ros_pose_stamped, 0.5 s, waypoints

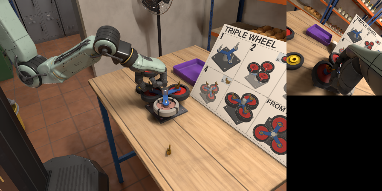R 586 -148 930, 7 1 -100, 99 15 7, 0, tips 22 43 129, 25 62 130, 8 52 88, -14 48 78. Camera 476 -818 1377, 8 82 -57, 98 -16 -9
pose: {position: {x: 0.5859, y: -0.1477, z: 0.9295}, orientation: {x: 0.653, y: 0.757, z: 0.028, w: 0.024}}
gripper: {position: 0.0000}
thumb: {thumb_x: 0.0223, thumb_y: 0.0434, thumb_z: 0.1285}
index: {index_x: 0.0252, index_y: 0.0623, index_z: 0.1304}
middle: {middle_x: 0.0084, middle_y: 0.0520, middle_z: 0.0880}
ring: {ring_x: -0.0138, ring_y: 0.0485, ring_z: 0.0779}

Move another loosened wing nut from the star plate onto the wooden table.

pose: {position: {x: 0.5734, y: -0.1798, z: 0.9493}, orientation: {x: 0.726, y: 0.686, z: 0.025, w: 0.023}}
thumb: {thumb_x: 0.0233, thumb_y: 0.0488, thumb_z: 0.1260}
index: {index_x: 0.0258, index_y: 0.0580, index_z: 0.1274}
middle: {middle_x: 0.0084, middle_y: 0.0518, middle_z: 0.0800}
ring: {ring_x: -0.0138, ring_y: 0.0495, ring_z: 0.0711}
